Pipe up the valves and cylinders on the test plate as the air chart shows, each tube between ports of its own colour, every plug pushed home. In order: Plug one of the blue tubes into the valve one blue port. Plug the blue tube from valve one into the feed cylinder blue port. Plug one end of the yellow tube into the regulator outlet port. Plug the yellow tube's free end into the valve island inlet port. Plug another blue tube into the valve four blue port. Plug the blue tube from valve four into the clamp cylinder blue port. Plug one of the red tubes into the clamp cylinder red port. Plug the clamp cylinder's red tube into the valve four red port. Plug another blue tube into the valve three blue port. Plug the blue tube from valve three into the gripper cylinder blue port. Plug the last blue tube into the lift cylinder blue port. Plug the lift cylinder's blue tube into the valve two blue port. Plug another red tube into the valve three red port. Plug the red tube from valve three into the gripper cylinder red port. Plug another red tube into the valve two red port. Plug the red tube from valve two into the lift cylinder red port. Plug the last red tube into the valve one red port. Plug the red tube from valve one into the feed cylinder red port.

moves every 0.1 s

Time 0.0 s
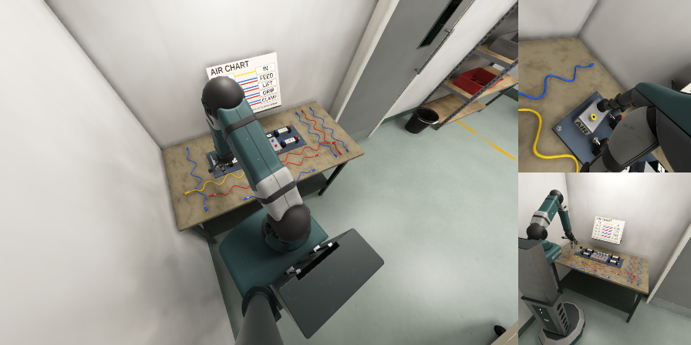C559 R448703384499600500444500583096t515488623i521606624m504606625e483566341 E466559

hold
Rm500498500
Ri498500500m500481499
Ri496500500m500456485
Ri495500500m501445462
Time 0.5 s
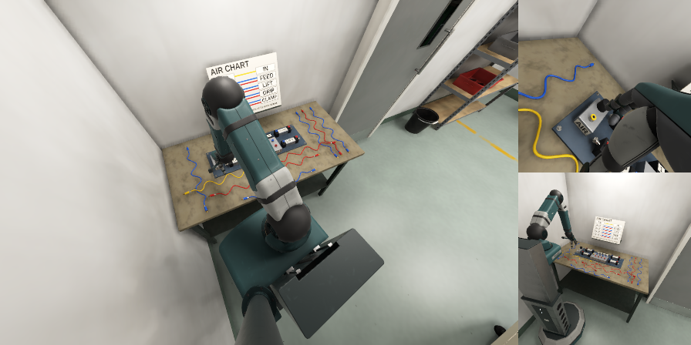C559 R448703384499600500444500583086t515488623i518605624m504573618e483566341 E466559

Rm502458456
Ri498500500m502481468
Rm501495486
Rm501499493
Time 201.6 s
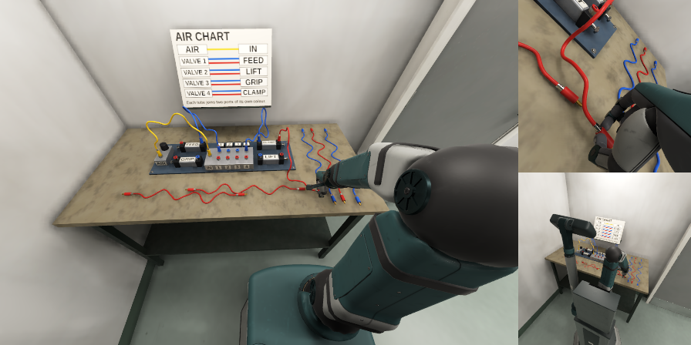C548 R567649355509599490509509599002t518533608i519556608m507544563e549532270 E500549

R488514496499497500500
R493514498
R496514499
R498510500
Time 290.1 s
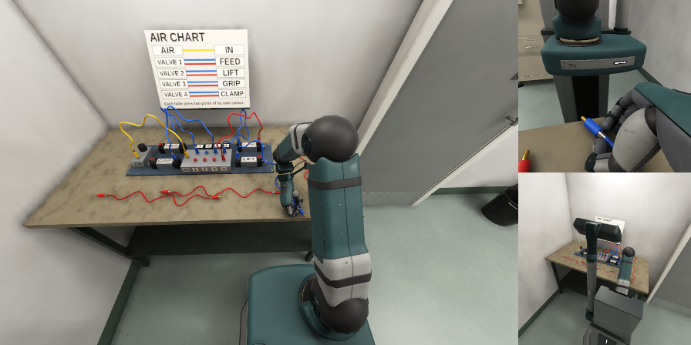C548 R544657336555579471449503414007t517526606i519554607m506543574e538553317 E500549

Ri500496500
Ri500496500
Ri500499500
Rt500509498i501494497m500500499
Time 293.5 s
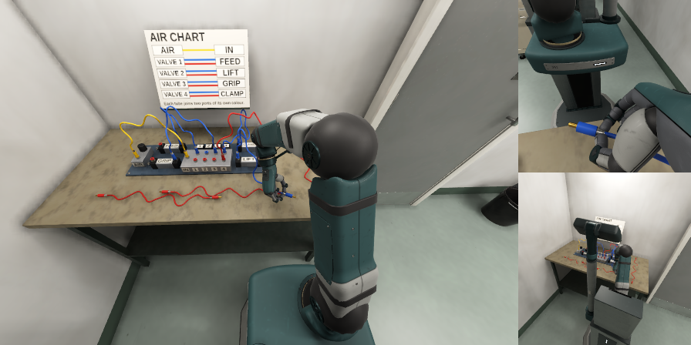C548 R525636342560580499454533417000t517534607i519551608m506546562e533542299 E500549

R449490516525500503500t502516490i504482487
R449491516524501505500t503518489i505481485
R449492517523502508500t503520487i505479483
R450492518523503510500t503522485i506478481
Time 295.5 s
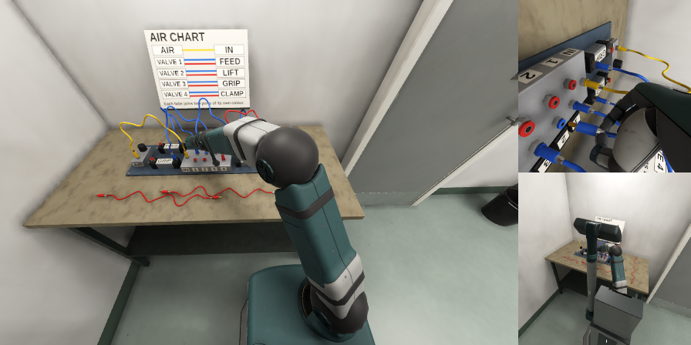C548 R440624405507559581400503506000t517535607i519551608m506546562e515548301 E500549

R499510526505503505500
R501510519503502503500
R501507511t503521486i505479482
Rt502517490i504482486m500500499
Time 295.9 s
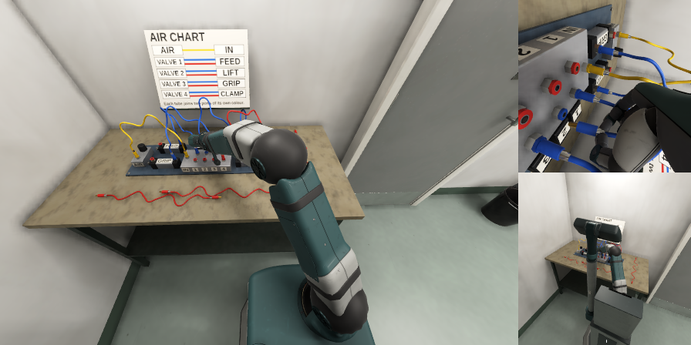C548 R440627412507556583400500508000t517535607i519551608m506546562e513553306 E500549

Rt502513492i504485489
Rt502510494i503487491
hold
Rm500500501
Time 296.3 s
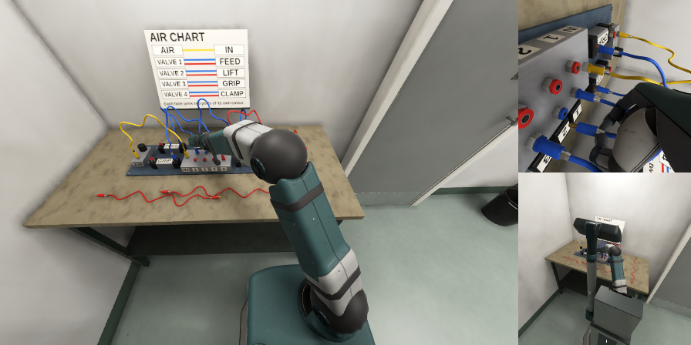C548 R440627412507556583400500508000t517534607i519551608m506546561e513553306 E500549

R501500500500500500500
hold
hold
hold
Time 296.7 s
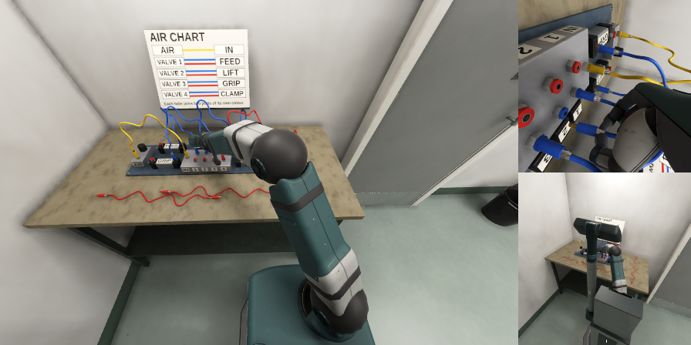C548 R440627412507556583400500509000t517534607i519551608m506546562e513553306 E500549

hold
hold
hold
hold
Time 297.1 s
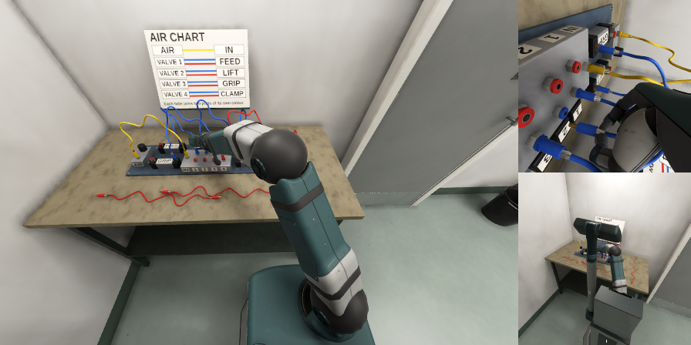C548 R440627412507556583400500509000t517534607i519551608m506546562e513553306 E500549

hold
hold
hold
hold
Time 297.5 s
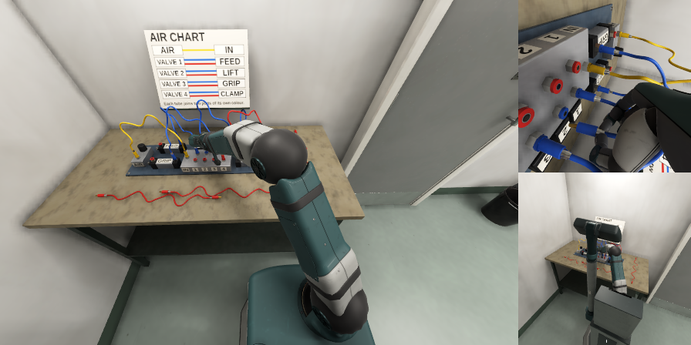C548 R440627412507556583400500509000t517534607i519551608m506546562e513553306 E500549

R496502497500499500500
R493506494
R493509495500499500500
R497509498
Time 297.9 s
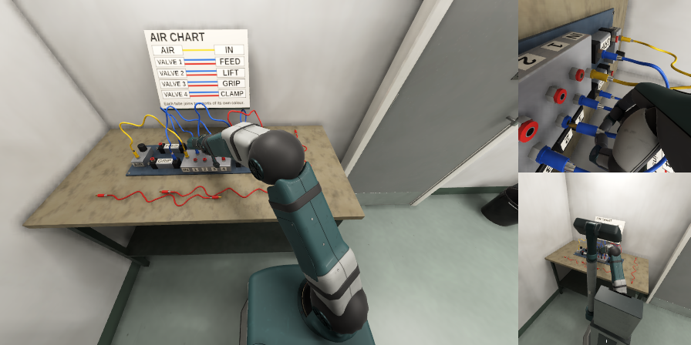C548 R438629410506556583400500507000t518534607i519551608m506546562e512554306 E500549

R501507500
R504505500
hold
Rt502513492i504485489
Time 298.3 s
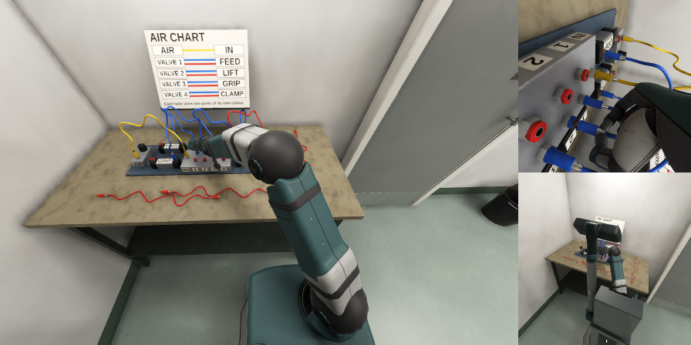C548 R439631410506556583400499508000t518534607i519551608m506546562e512554307 E500549

Rt502515491i504483488
Rt502518489i504481485
R501502501t503520488i505480484
Rt503523485i506477481
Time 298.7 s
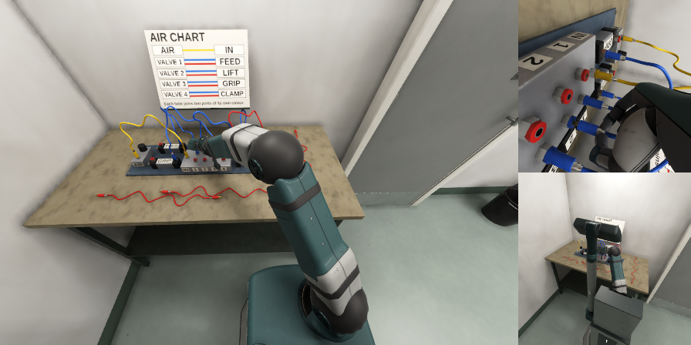C548 R439631410506556583400499508000t518534607i519551608m506546562e512554307 E500549

R501505500
R501509500
R501512500
R501513500t503522485
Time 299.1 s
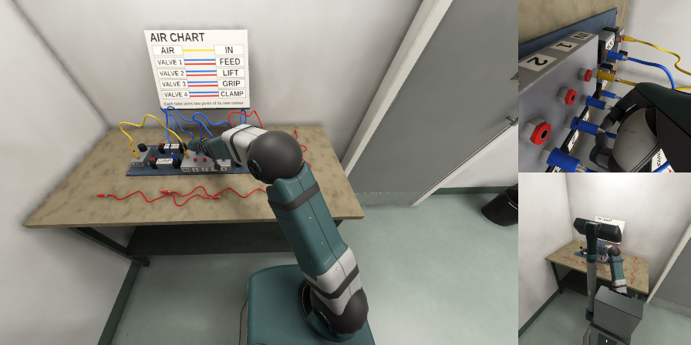C548 R439632411506555583400499508000t517535606i519551608m506546562e511555308 E500549

R501512500
hold
hold
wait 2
R501503500
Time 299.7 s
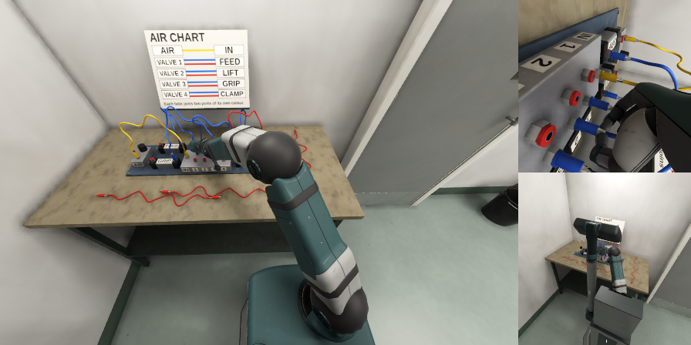C548 R439633411506555583400499508000t517535606i519551608m506546562e511555308 E500549

R501499500
R501498500
hold
hold
Rt503522486i505478481
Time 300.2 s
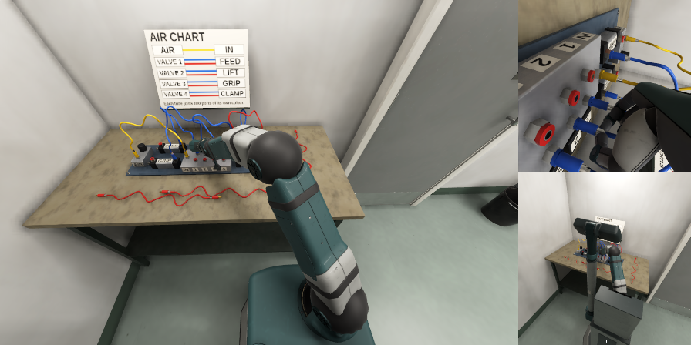C548 R439633410506556583400500508000t518535607i519551608m506546562e511555307 E500549

Rt502517490i504484487m500499503
Rt501506497i501499496m500499504
Rt500498500i499509499m500499510
Rt500497501i498511500m500499506
Ri498510500m500500508
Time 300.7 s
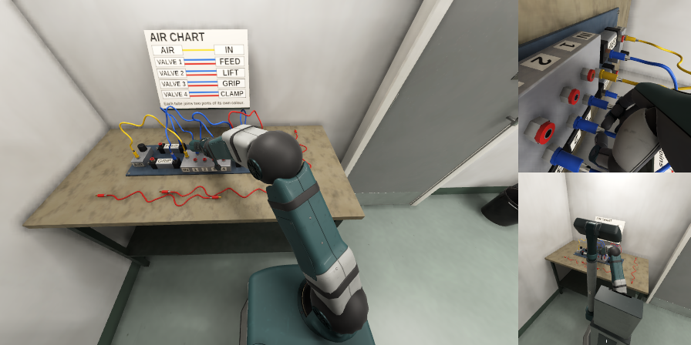C548 R439633411506556583400500508002t518533607i519558607m507544570e511555307 E500549

Rt500498500
Rt500500499m499500505
Rm499500505
R499501500i499502501
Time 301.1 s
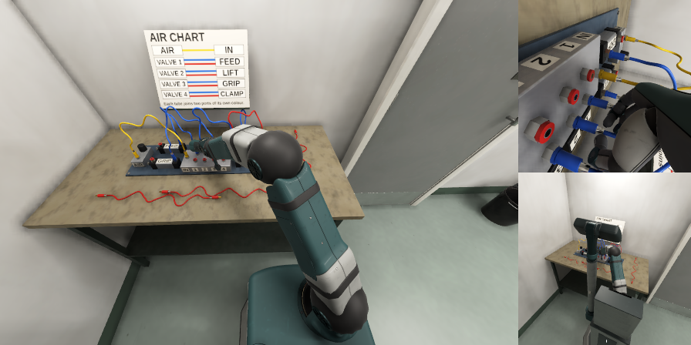C548 R439633410506556583400500508006t518532606i518563607m506543575e511555307 E500549

hold
hold
hold
Ri500501501m500501501
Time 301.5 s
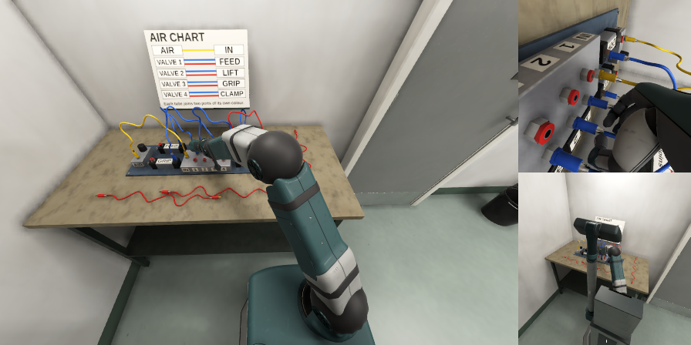C548 R439633410506556583400500508006t518532606i518563608m506543576e511555307 E500549

hold
Ri500500501
R499500496m500501500
R499497486500499500500
R498491477500498500500m500501499
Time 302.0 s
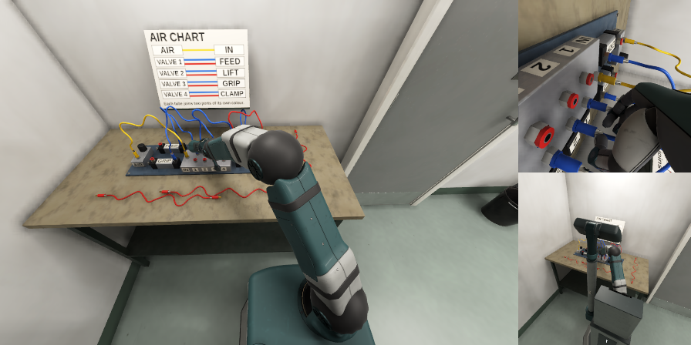C549 R439632408505556583400499507006t518532606i518563609m506544576e512553306 E500549

R499483471500497500500i500499499m500500499
R500479469499497500500m500500499
R503479469498498500500
R509481468496499500500
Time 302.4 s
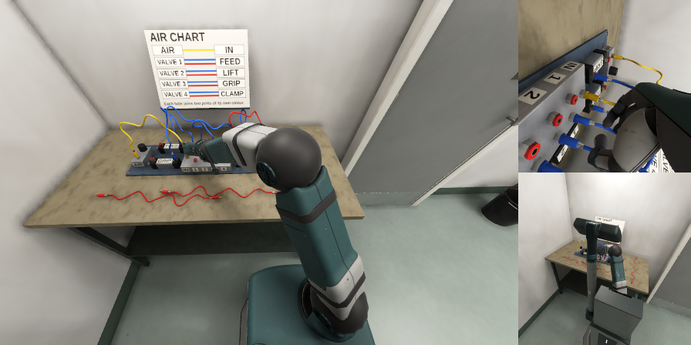C548 R439625396502556583400499503006t518532606i518562608m506544575e516546297 E500549

R521485465492502501500
R532487462489505501500
R541489463487507500500
R547491467486508500500
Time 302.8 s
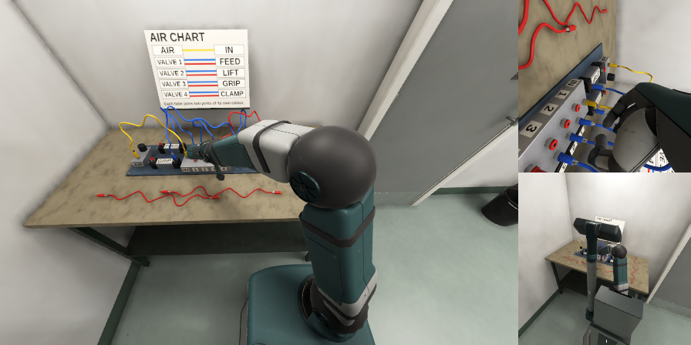C548 R450619380505567575400499508006t518532606i518562608m506544575e527537285 E500549

R551493472486510499500
R555494477487512499500
R557495481487513498500
R558495484487513498500
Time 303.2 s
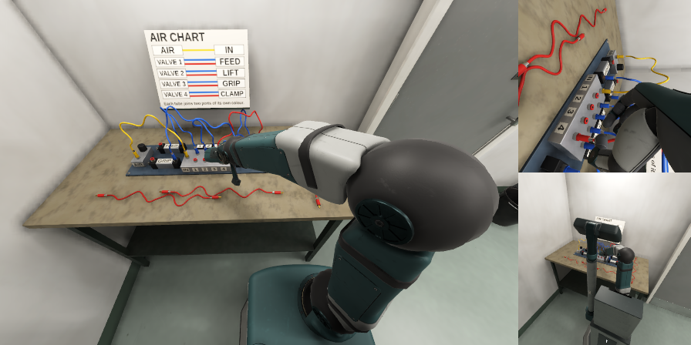C548 R472617369516578560403502523006t518532606i518562608m506544575e539532272 E500549

R559496486488514498500
R560496488488515498500
R561496490488516497500
R562497491488516497500
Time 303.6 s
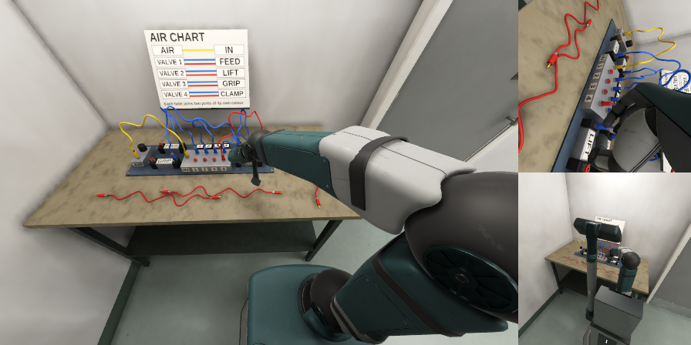C548 R492616363526585545408508538006t518532606i518562608m506544575e547531261 E500549

R562497492489517497500
R563497493489518498500
R564497495489518498500
R564498495489519498500
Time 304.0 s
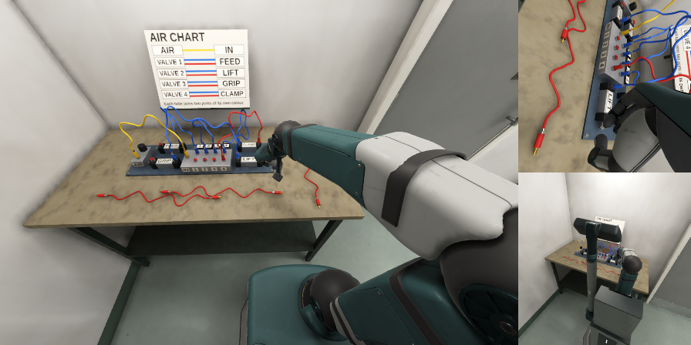C548 R519615358538590521422519559006t518532606i518562608m506544575e550532254 E500549

R565498495489519498500
R565497495489519498500
R565497495489519498500
R559498495490517499500
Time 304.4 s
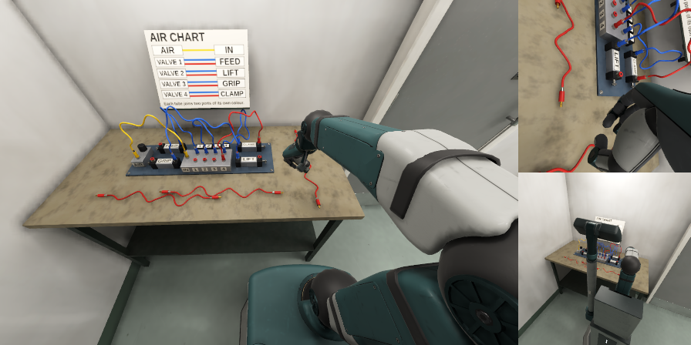C548 R543614354542591497439530574006t518532606i518562608m506544575e548532253 E500549

R548499495492513499500
R533499496494508499500
R519499498
hold
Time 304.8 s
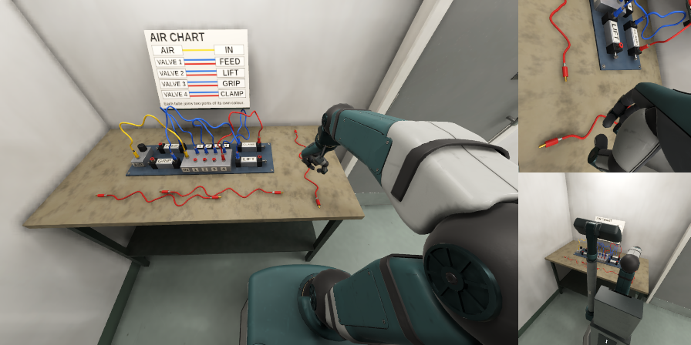C548 R555614352541590484449537578006t518532606i518562608m506544575e547532255 E500549

hold
hold
hold
hold
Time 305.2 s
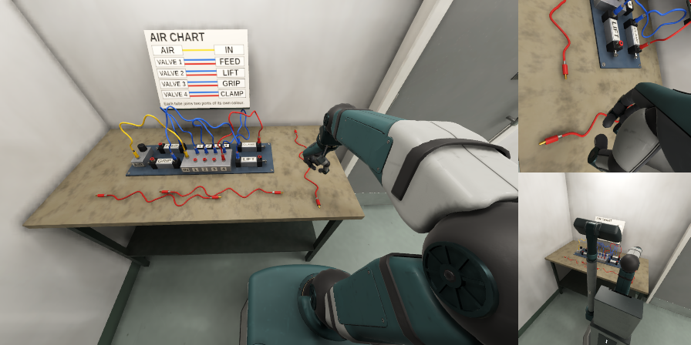C548 R557614352541590484449537578006t518532606i518562608m506544575e547532255 E500549

R501500501
hold
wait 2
R501500500
B500500498
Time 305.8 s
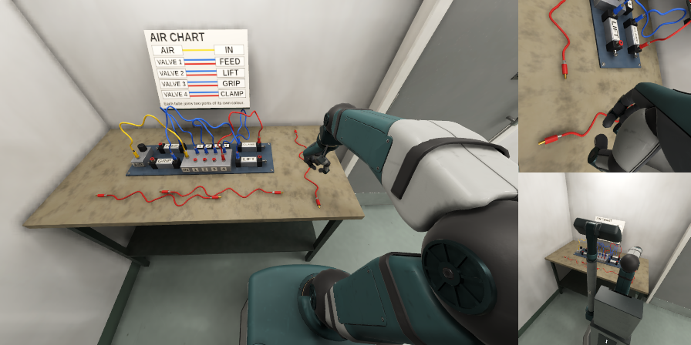C548 R557614353541590484449537578006t518532606i518562608m506544575e547532256 E500549

B500500492
B500500483
B500500475
B500500468
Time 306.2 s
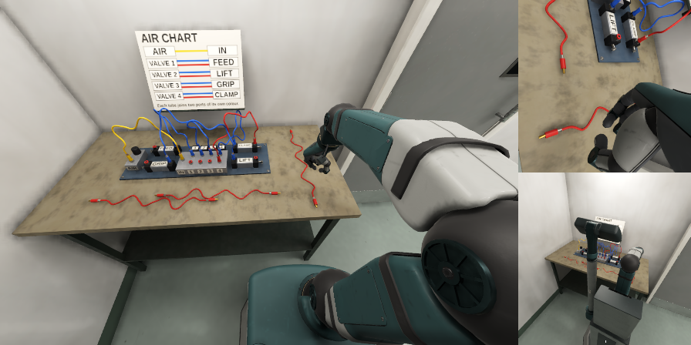C548 R557614353541590484449537578006t518532606i518562608m506544575e547532256 E500549

B500500462
R501500500 B500500455
B500500449
B500500443
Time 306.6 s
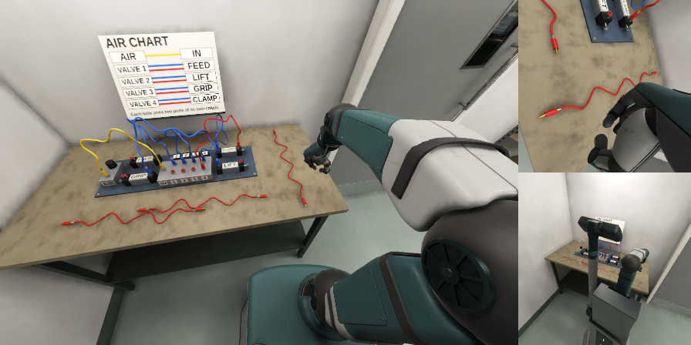C548 R557614353541590484450537578006t518532606i518562608m506544575e547532256 E500549

B500500437
B500500431
B500500427
R501500499500501500500 B500500423
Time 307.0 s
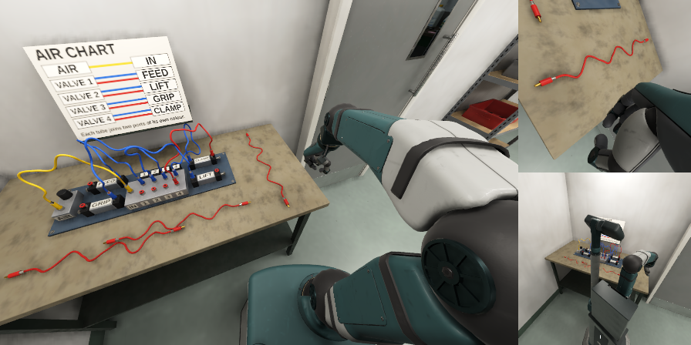C548 R557614353541590484450537578006t518532606i518562608m506544575e547532256 E500549

B500500420
B500500416
B500500414
B500500412
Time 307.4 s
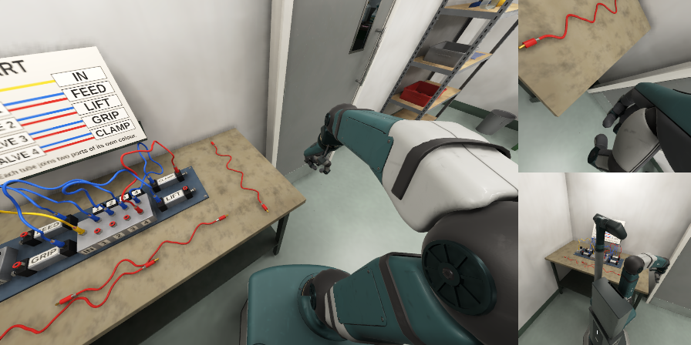C548 R557614352541590483450537578006t518532606i518562608m506544575e547532256 E500549

B500500411
B500500410
B500500410
B500500410
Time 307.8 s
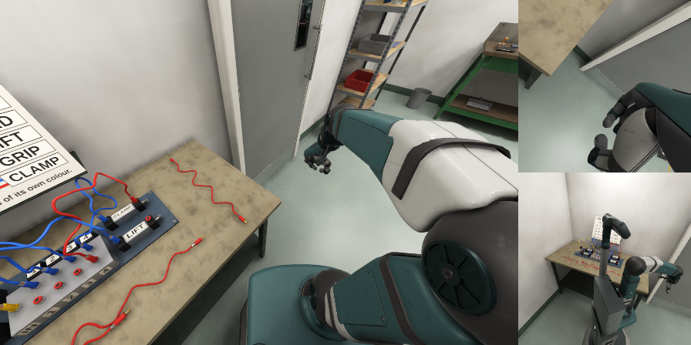C548 R557614352541590483450537578006t518532606i518562608m506544575e547532256 E500549

B500500412
B500500414
B500500416
B500500419
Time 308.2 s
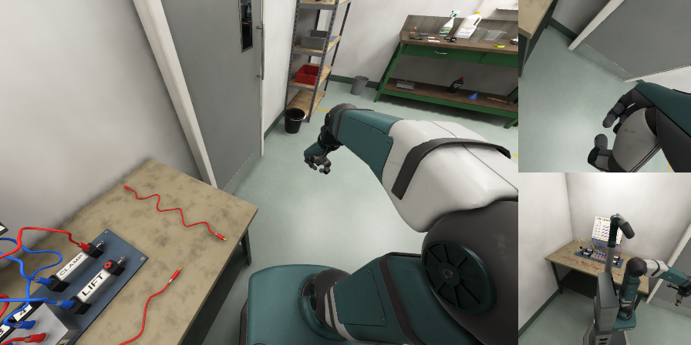C548 R557614352541590483450537578006t518532606i518562608m506544575e547532256 E500549

B500500423
B500500428
B500500433
B500500438
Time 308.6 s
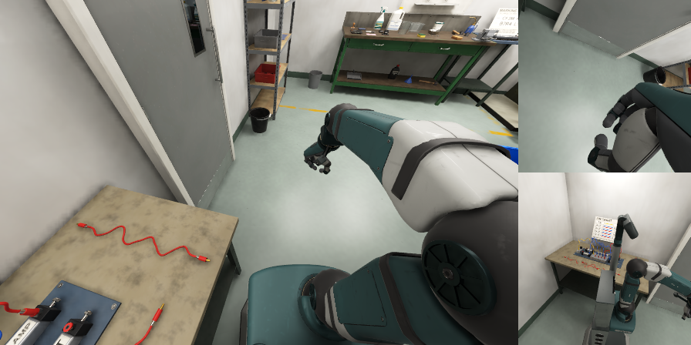C548 R557614352541590483450537578006t518532606i518562608m506544575e547532256 E500549

B500500443
B500500449
R500499500 B500500455
B500500462
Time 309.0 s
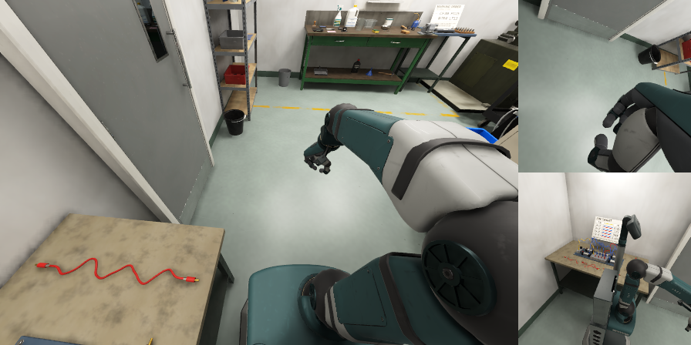C548 R557614352541590483450537578006t518532606i518562608m506544575e547532256 E500549

R499500500 B500500469
B500500477
B500500484
R500500500500499500500 B500500491
